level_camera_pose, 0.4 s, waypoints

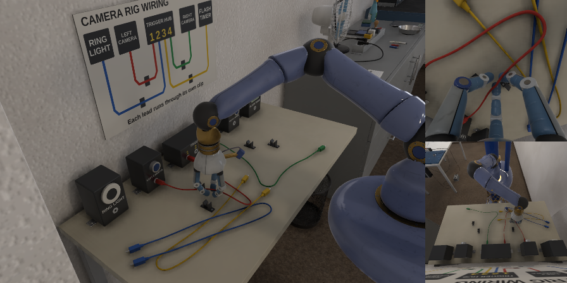R -33 639 731, 0 100 0, -27 0 -96, 11, tips 0 -13 147, 12 7 147, -11 7 147. Base. Camera 1456, -2 54 84, 100 5 0
R492660433500600500473500404011t500500500i500500500m500500500 B500500500

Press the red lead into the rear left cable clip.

R492657433500600500473500404011
